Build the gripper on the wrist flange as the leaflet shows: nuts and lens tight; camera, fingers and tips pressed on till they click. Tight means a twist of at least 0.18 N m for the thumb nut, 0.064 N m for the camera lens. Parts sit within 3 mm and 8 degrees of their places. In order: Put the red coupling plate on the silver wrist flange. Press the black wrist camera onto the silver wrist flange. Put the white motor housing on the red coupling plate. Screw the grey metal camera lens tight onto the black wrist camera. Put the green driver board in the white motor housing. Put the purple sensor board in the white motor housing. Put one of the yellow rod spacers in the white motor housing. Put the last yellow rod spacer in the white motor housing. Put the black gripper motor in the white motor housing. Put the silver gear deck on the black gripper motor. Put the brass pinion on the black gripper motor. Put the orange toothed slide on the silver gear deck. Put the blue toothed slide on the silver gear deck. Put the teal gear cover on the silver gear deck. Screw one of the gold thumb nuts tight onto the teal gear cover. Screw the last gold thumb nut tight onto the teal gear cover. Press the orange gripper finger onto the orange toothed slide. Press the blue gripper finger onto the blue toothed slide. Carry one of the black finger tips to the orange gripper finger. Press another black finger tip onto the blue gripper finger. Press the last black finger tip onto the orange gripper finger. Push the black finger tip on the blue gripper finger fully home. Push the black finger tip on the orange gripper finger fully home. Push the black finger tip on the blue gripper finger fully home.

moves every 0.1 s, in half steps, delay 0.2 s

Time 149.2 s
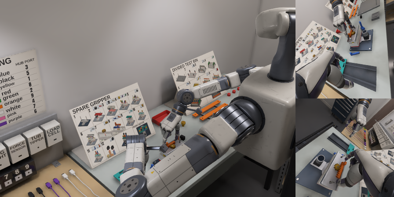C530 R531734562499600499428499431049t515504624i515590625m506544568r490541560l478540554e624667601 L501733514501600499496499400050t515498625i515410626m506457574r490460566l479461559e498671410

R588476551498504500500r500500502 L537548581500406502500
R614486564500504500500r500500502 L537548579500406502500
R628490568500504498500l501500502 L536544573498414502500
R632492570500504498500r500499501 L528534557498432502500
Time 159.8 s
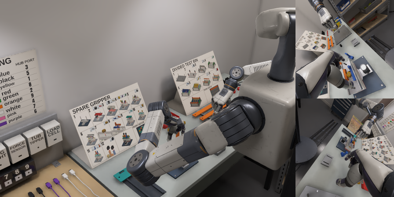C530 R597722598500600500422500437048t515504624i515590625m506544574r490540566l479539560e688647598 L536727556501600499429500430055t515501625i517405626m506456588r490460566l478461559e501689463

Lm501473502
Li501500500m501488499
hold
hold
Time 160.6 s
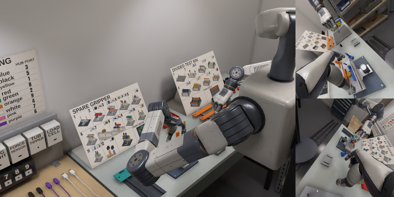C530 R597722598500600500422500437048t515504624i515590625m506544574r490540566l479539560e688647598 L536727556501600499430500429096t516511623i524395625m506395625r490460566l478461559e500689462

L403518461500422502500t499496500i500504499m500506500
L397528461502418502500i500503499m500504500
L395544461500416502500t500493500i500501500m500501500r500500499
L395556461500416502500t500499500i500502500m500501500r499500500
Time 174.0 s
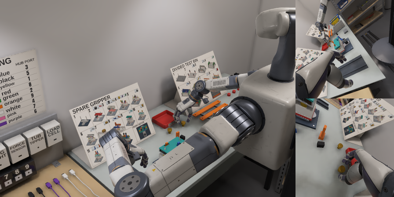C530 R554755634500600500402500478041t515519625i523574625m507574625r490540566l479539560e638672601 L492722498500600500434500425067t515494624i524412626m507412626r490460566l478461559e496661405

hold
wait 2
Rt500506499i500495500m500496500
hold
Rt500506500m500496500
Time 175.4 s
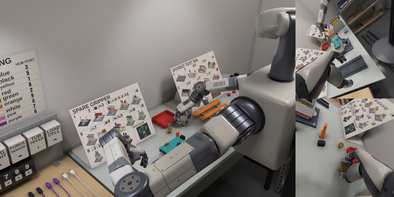C530 R554757634500600500402500478022t515528625i524564626m507565625r490540566l479539560e637673601 L492722497500600500434500425067t515494624i524412626m507412626r490460566l478461559e496661405

Rt501515496i499496498m499498498r500501498l500500497
Rt501517496i499493498m499497498r500500497l501500497
Rt501514497m499495498
R500492500t501512497i499492498m500494498r500500497l501501497
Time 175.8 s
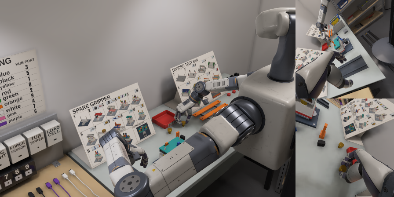C530 R554757634500600500402500478020t515528624i524563625m507564625r490540566l478539559e637673601 L492722498500600500434500425067t515494624i524412626m507412626r490460566l478461559e496661405

R500476500r500500497
R498460490500490500500e514472514
R495446472500476500500t502513497m500494498r500500497l500500498
R492444444500454500500t502513496l500500498
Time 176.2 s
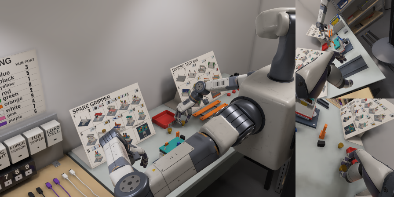C530 R554755634500600500402500478019t515530624i524563625m506564625r490540562l479540555e638672601 L492722498500600500434500425067t515494624i524412626m507412626r490460566l478461559e496661405

R487446420500434500500t502515496i499491498m500493498r500501497
R483454403498420500500t502517495i499491497m500492497l500501498
R481458397498412500500t502518495i498490497r500501498e456486501
R481460395498410498500r500501498l500501498e444482498
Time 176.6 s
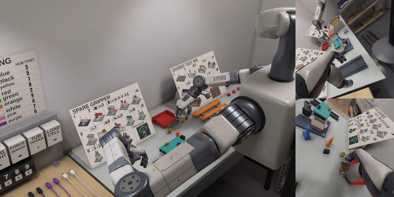C530 R552745625500600500412500453018t515530624i524563626m506564625r490540559l478540553e639667604 L492722498500600500434500425067t515494624i524412626m507412626r490460566l478461559e496661405

R481460395500410498500
R483462395500412500500r500501499
R483462393498412500500
R483462395498412498500e424482484
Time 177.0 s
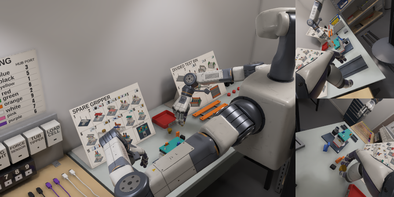C530 R549737606500600500451500413018t515530624i524562626m507563625r490541557l478541551e630664604 L492722498500600500434500425067t515494624i524412626m507412626r490460566l478461559e496661405

R481462395498412498500
R481464397500414500500
R483470401500418500500
R487480418500430498500
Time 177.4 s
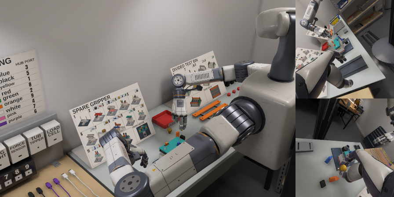C530 R546730586500600500506500400018t515530624i524562626m507563625r490542556l478541551e617662601 L492722498500600500434500425067t515494624i524412626m507412626r490460566l478461559e496661405

R490494440500448498500
R493506466498470498500
R498510486e486496492
R500508498e494496498
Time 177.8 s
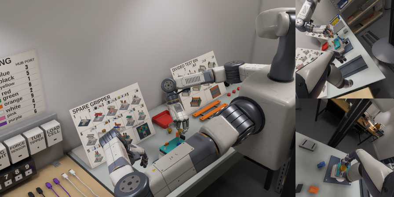C530 R543726570500600500551500414018t515530624i524562626m507563625r490542556l478541551e605661595 L492722497500600500434500425067t515494624i524412626m507412626r490460566l478461559e496661405

R500502500
R500500498500500500500
hold
hold
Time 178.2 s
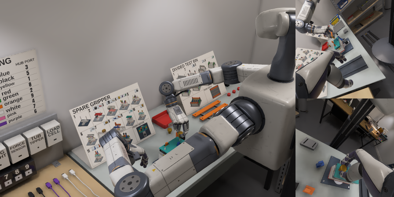C530 R543728569500600500555499417018t515530624i524562626m507563625r490542556l478541551e603660594 L492722498500600500434500425067t515494624i524412626m507412626r490460566l478461559e496661405

hold
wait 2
R500504500500500498500
R498508500
R498510498502500496500
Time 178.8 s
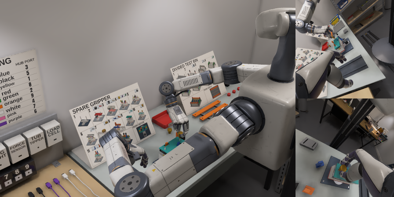C530 R543727568500600500555500417018t515530624i524562626m507563625r490542556l478541551e603660594 L492722498500600500434500425067t515494624i524412626m507412626r490460566l478461559e496661405

R498508500
R498508500
R500508500
R500506500
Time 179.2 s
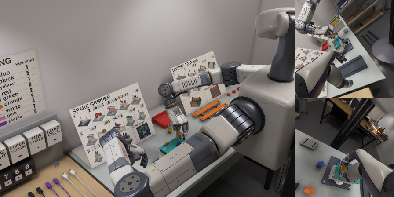C530 R542729568502600501555499417018t515530624i524562626m507563625r490542556l478541551e601661593 L492722497500600500434500425067t515494624i524412626m507412626r490460566l478461559e496661405

hold
hold
hold
R500502500500500502500
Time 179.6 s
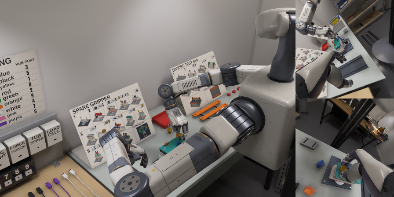C530 R542730568502600501555499417018t515530624i524562626m507563625r490542556l478541551e601662593 L492722498500600500434500425067t515494624i524412626m507412626r490460566l478461559e496661405

R500504500
R500504500498500504500
R500504500498508504500
R500502500500546504500
R500502498502590502500e575510538
